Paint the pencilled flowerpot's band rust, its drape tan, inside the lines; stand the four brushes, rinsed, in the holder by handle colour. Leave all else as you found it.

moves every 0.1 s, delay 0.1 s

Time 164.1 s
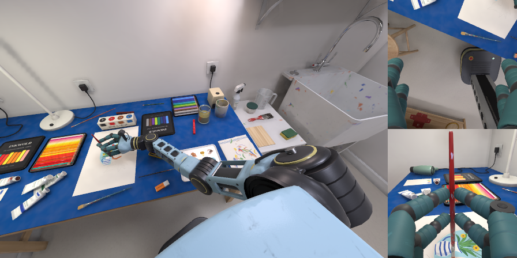C549 R399623333400501492492500600003t519490631i519510631m481510631r481490631e513606292 L375552270501600500582500557112t519566631i519434631m481434631r481566631e385531202 E466549

R506499499
R506499500
R506499500
hold
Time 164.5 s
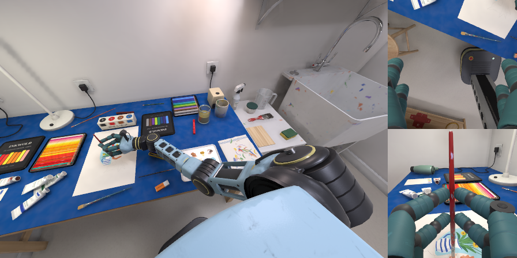C549 R401626330400501492492500600003t519490631i519510631m481510631r481490631e515611288 L376555267501600500582500557112t519566631i519434631m481434631r481566631e386534199 E466549

R503499500
hold
hold
hold
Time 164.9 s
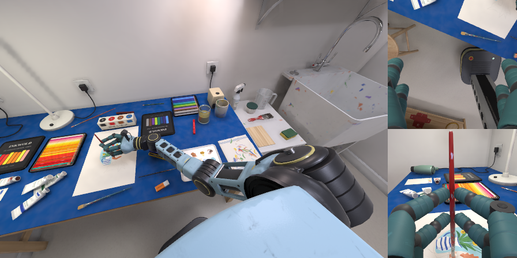C549 R402626330400501492492500600003t519490631i519510631m481510631r481490631e516611288 L376555267501600500582500557112t519566631i519434631m481434631r481566631e386534199 E466549

R503499500
R505498500
R506499500
R506499500
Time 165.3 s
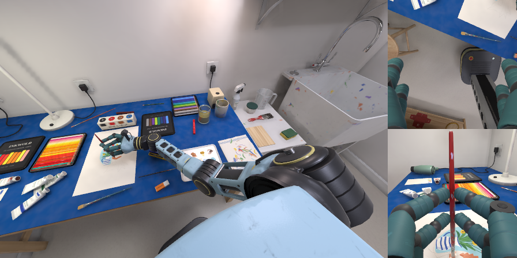C549 R402623334400501492492500600003t519490631i519510631m481510631r481490631e516608291 L375552270501600500582500557112t519566631i519434631m481434631r481566631e385531202 E466549

R506499500
R505499501
R505499501
R505499501
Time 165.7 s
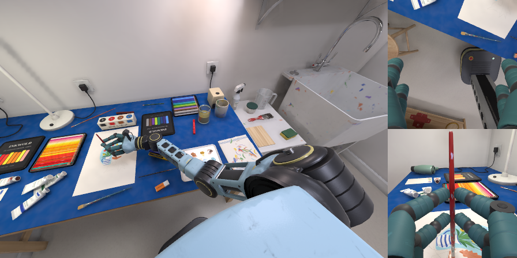C549 R404626331400501492492500600003t519490631i519510631m481510631r481490631e517612288 L376555267501600500582500557112t519566631i519434631m481434631r481566631e386534199 E466549

R505499501
R505498500
R505498501
R505499501
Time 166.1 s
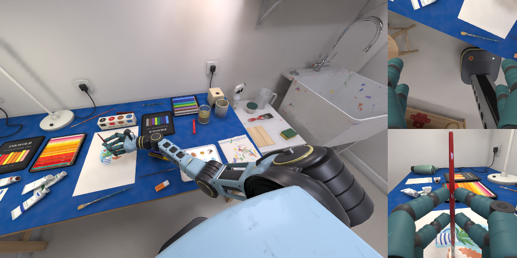C549 R405626331400501492492500600003t519490631i519510631m481510631r481490631e519613288 L376555267501600500582500557112t519566631i519434631m481434631r481566631e386534199 E466549

hold
hold
hold
R503499500
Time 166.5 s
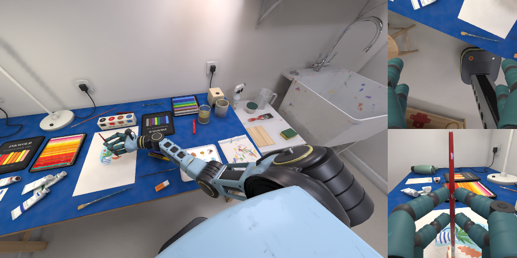C549 R406626331400501492492500600003t519490631i519510631m481510631r481490631e519613288 L376555267501600500582500557112t519566631i519434631m481434631r481566631e386534199 E466549

R504499501
R505499502
R505499502
R505499502
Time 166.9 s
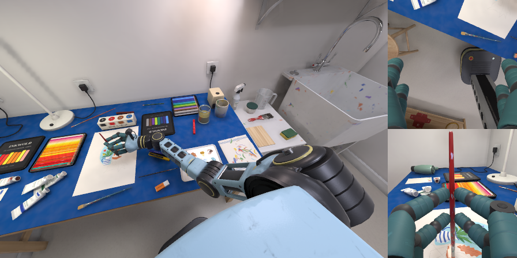C549 R406626332400501492492500600003t519490631i519510631m481510631r481490631e520613288 L376555267501600500582500557112t519566631i519434631m481434631r481566631e386534199 E466549

R504499501
R504499502
R503499502
hold
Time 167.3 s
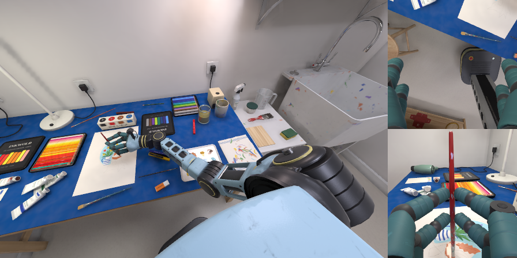C549 R407626333400501492492500600003t519490631i519510631m481510631r481490631e520613288 L376555267501600500582500557112t519566631i519434631m481434631r481566631e386534199 E466549

R502498501
hold
R502497499
R501497499
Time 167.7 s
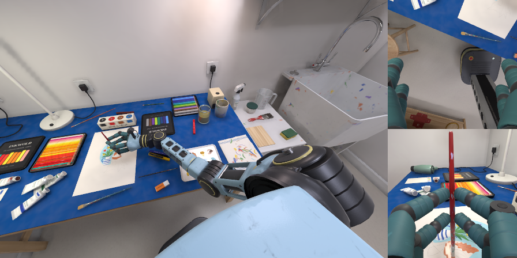C549 R408626333400501491491500600003t519490631i519510631m481510631r481490631e520613289 L376555267501600500582500557112t519566631i519434631m481434631r481566631e386534199 E466549

R501496499
R502497499
R503498499
R503500499
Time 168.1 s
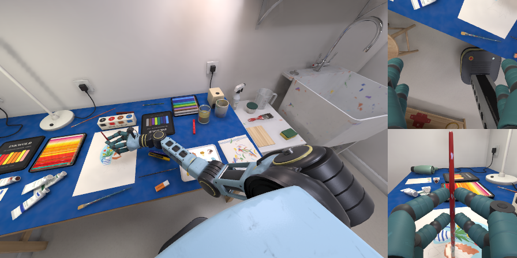C549 R408625333400501492492500600003t519490631i519510631m481510631r481490631e521613288 L376555267501600500582500557112t519566631i519434631m481434631r481566631e386534199 E466549

R502501500
hold
hold
hold
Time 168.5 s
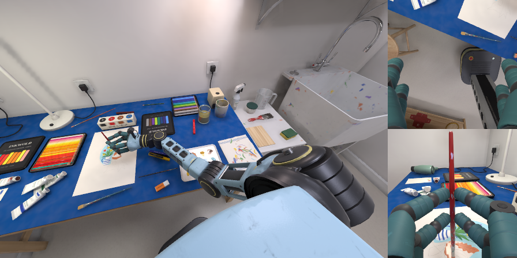C549 R408626333400501492492500600003t519490631i519510631m481510631r481490631e521613288 L376555267501600500582500557112t519566631i519434631m481434631r481566631e386534199 E466549

R501500500
hold
hold
R500500500
hold
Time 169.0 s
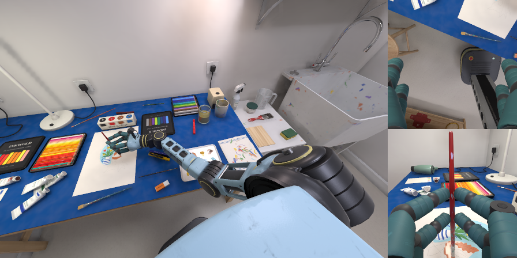C549 R408626333400501492492500600003t519490631i519510631m481510631r481490631e520613288 L376555267501600500582500557112t519566631i519434631m481434631r481566631e386534199 E466549

R500500499
R500500498
R499500498
R499499498
